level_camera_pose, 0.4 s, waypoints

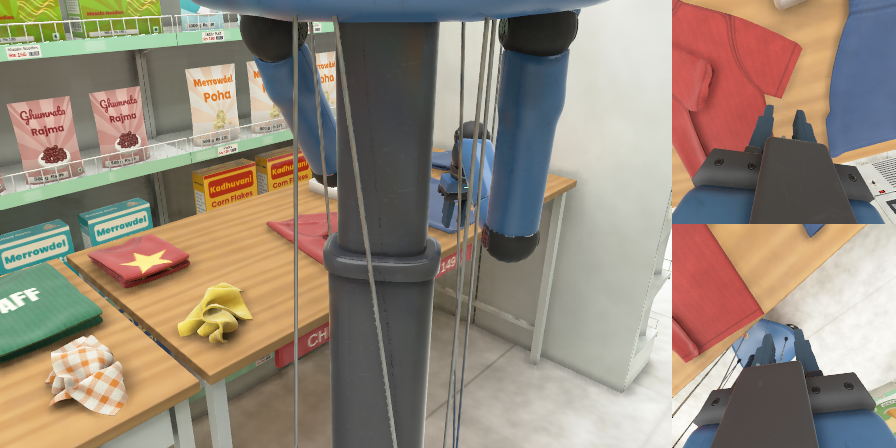R 284 543 1270, -9 98 16, 97 5 25, 30. L 125 542 1507, -5 98 18, 96 0 26, 30. Base. Camera 1454, -1 40 92, 100 1 0
R571636567491598516597505525030 L531635627495598518596500526030 B500500500

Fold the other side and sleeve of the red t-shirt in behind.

R556635572491599513584500554030 L533635651489598517584500554030
